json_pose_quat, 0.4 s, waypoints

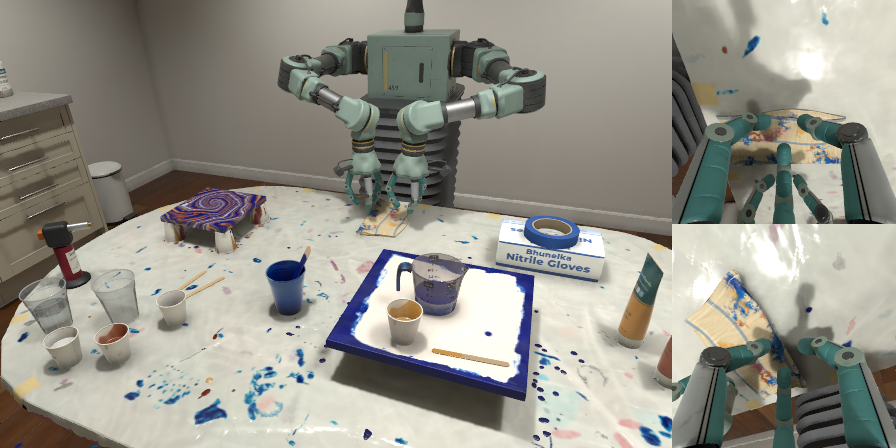R 519 7 801, 0 4 -100, -85 -53 -2, 36, tips 0 -26 147, 23 13 147, -23 13 147. L 515 125 804, 0 -6 -100, 85 52 -3, 36, tips 0 26 147, 23 -13 147, -23 -13 147. Camera 1600 403 1336, -80 -37 -47, -39 92 -4
{"right": {"position": [0.519, 0.007, 0.801], "rotation": [0.015, -0.874, 0.485, 0.011], "gripper": 0.036, "thumb": [0.000, -0.026, 0.147], "index": [0.023, 0.013, 0.147], "middle": [-0.023, 0.013, 0.147]}, "left": {"position": [0.515, 0.125, 0.804], "rotation": [0.015, 0.487, 0.873, -0.028], "gripper": 0.036, "thumb": [0.000, 0.026, 0.147], "index": [0.023, -0.013, 0.147], "middle": [-0.023, -0.013, 0.147]}}

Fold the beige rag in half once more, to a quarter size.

{"right": {"position": [0.513, 0.014, 0.763], "rotation": [0.028, -0.877, 0.480, 0.017], "index": [0.022, 0.013, 0.147], "middle": [-0.024, 0.014, 0.147]}, "left": {"position": [0.509, 0.111, 0.766], "rotation": [0.034, 0.478, 0.876, -0.052], "index": [0.022, -0.013, 0.147], "middle": [-0.023, -0.014, 0.146]}}
